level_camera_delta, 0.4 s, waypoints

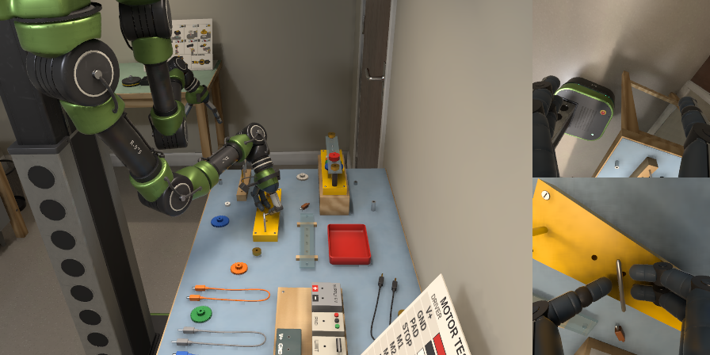R -37 817 1165, 0 100 0, -56 0 83, 17, tips 0 -18 130, 12 16 131, -12 16 131. L -296 737 1673, -1 100 -1, 96 1 26, 126, tips 0 75 145, 12 -74 147, -12 -74 147. Base. Camera 851, -3 51 86, 100 5 0

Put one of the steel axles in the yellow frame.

R500510500500500500499t500500500i500500500m500500500 L500500500500500500500 B500500500
